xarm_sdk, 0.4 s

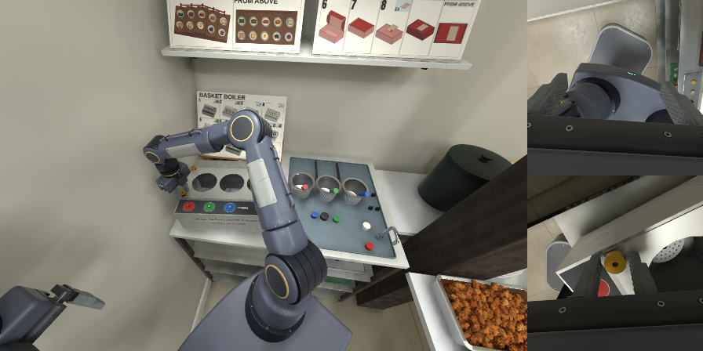R 569 -167 162, 0 0 -100, 32 -95 0, 33. L 251 157 381, 0 0 -100, 34 -94 0, 110. Base. Head -47 48. Camera 26 -57 767, 45 -49 -74, -73 -68 0
right.set_servo_cartesian([569.3, -166.7, 161.6, -180.0, 0.1, 18.9])
right.set_gripper_position(252)
left.set_servo_cartesian([250.9, 157.3, 381.2, 179.9, -0.1, 19.8])
left.set_gripper_position(850)
base.move(0.0, 0.0, 0.0)
head.move(-47.0, 48.1)

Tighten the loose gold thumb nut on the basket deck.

right.set_servo_cartesian([569.6, -167.8, 160.9, -179.9, 0.1, 70.8])
left.set_servo_cartesian([251.2, 157.2, 381.1, 179.9, -0.1, 19.8])
